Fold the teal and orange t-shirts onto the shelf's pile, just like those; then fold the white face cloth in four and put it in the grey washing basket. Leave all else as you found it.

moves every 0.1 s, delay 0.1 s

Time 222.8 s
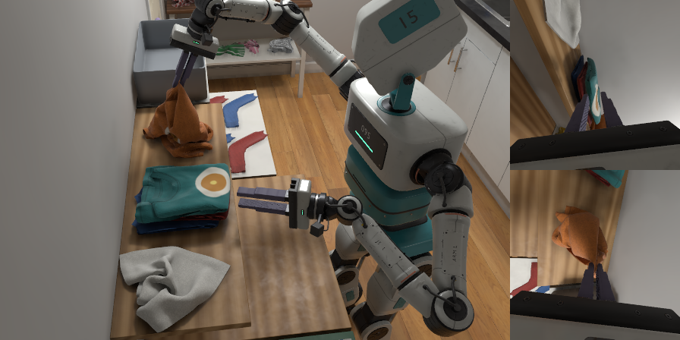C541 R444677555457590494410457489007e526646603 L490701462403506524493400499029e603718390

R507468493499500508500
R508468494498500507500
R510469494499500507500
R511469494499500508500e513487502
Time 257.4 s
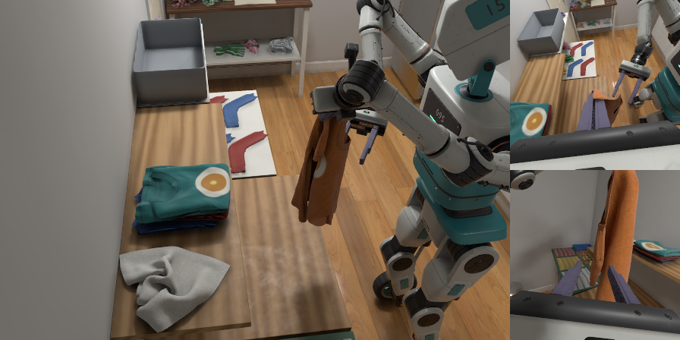C541 R565704499457521412410501544061e596643617 L543660487488574566598500518003e610654439

R499499494e499497489
hold
hold
hold
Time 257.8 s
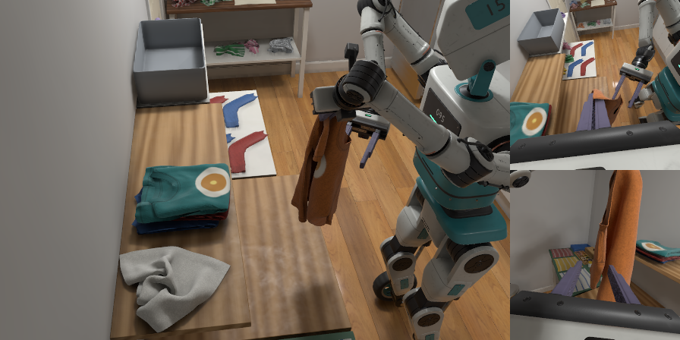C541 R564704497456521413411501545061e595642614 L543660487488574566598500518003e610654439

hold
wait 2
R497501499500500500495
R493501497500500500490
R489502495
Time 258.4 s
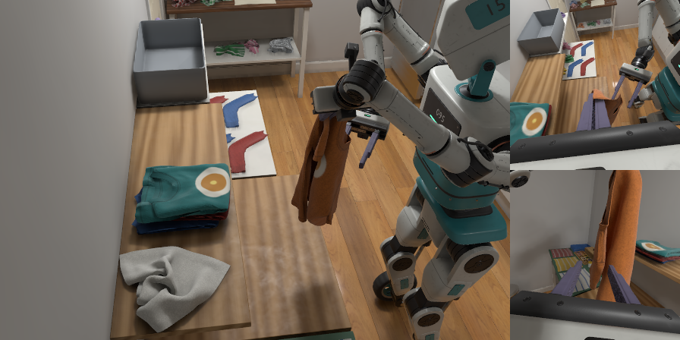C541 R562704496456521413411501545051e595642614 L543659487488574566598500518003e610654439

R486502492
R486504488
R488505485
R490504482
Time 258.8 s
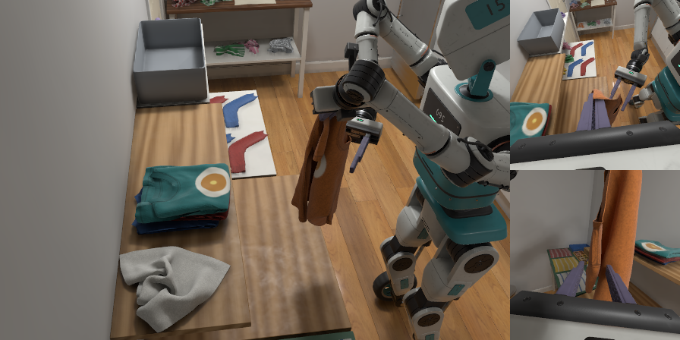C541 R557706492456521413411501545051e591645610 L543660487488574566598500518003e610654439

R493504481
R496504484
R499502488
R500500494
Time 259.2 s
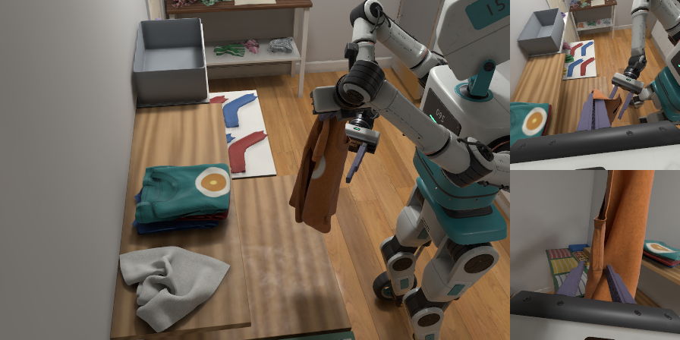C541 R555707484456521413411501545051e588646602 L543660487488574566598500518003e610654439

hold
hold
hold
hold
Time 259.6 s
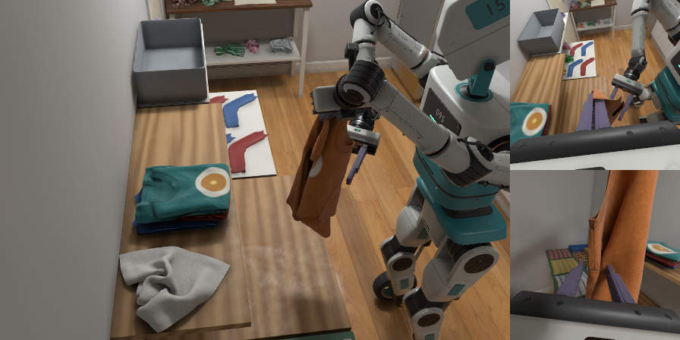C541 R555707484456521413411501545051e588646602 L543659487488574566598500518003e610654439

hold
hold
hold
hold
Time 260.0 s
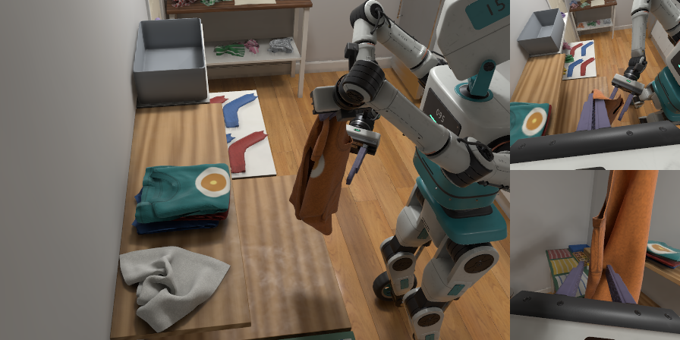C541 R555707484456521413411501545051e588646602 L543660487488574566598500518003e610654439

hold
hold
hold
hold
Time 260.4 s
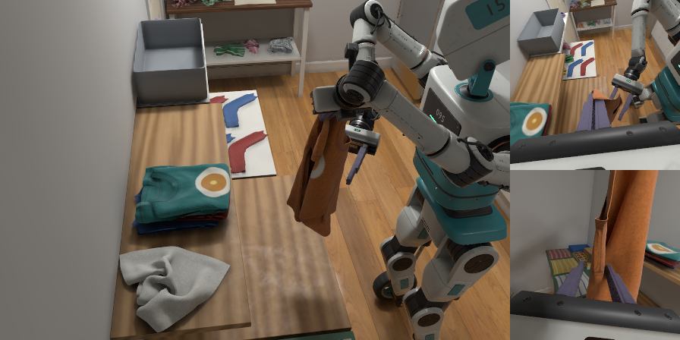C541 R555707484456521413411501545051e588646602 L543660487488574566598500518003e610654439

hold
R500500500500500501460
R500500500500500501460
R500501500500500500460
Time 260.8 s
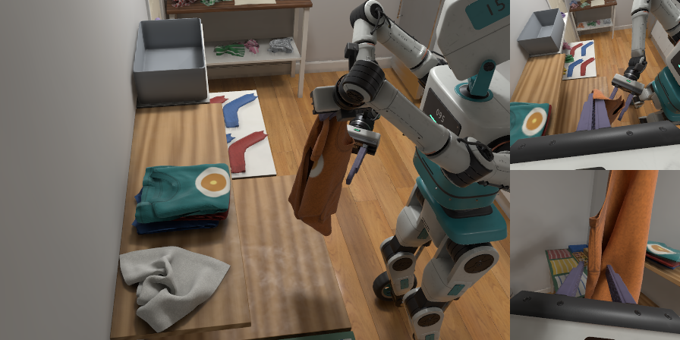C541 R555707484456520413411500545039e588647602 L543659487488574566598500518003e610654439

R500501500500500500461
R500500500
hold
hold
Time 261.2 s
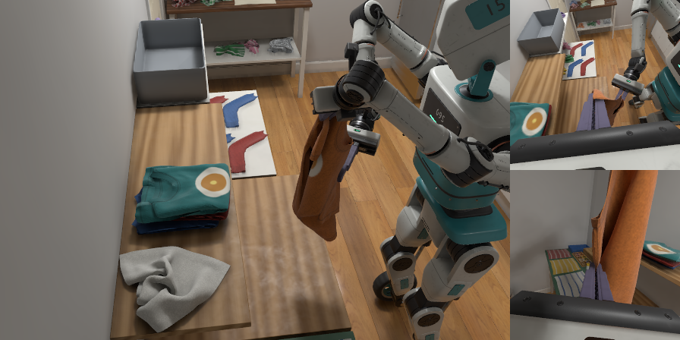C541 R555707484456520413411500545003e588647602 L543659487488574566598500518003e610654439

hold
hold
hold
hold
